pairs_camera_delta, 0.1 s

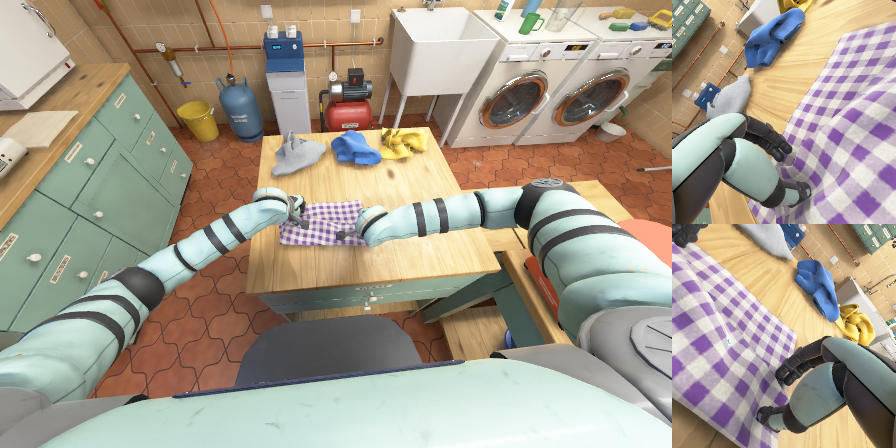R 81 16 685, 0 53 85, 7 -85 53, 36, tips 13 15 104, 18 63 105, 4 64 105. L -117 -23 706, -1 53 85, -21 83 -52, 36, tips 13 -15 105, 17 -64 105, 3 -64 105. Base. Head -6 54. Camera 1424, 1 -53 -85

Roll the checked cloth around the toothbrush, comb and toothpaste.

R: position x=+0 y=+0 z=+0 grip=-3 thumb thumb_x=+0 thumb_y=+4 thumb_z=+0 index index_x=+0 index_y=-2 index_z=+0 middle middle_x=+0 middle_y=-2 middle_z=+0 | L: position x=+0 y=+0 z=+0 grip=-2 thumb thumb_x=+0 thumb_y=-4 thumb_z=-1 index index_x=+0 index_y=+2 index_z=+0 middle middle_x=+0 middle_y=+1 middle_z=+0
